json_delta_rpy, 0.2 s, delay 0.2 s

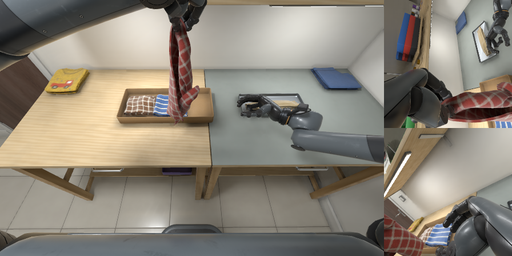R 551 -196 186, -8 97 -21, 100 8 0, 36, tips 17 20 123, 26 73 124, 6 73 124, -13 40 67. L 549 32 476, 41 34 -85, -59 80 4, 0, tips 17 -44 121, 25 -58 125, 6 -53 123, -14 -43 56. Base. Head 0 54. Camera 123 0 653, 58 0 -81, 0 -100 0

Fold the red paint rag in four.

{"left": {"position": {"x": -0.2, "y": -0.9, "z": -1.4}}}
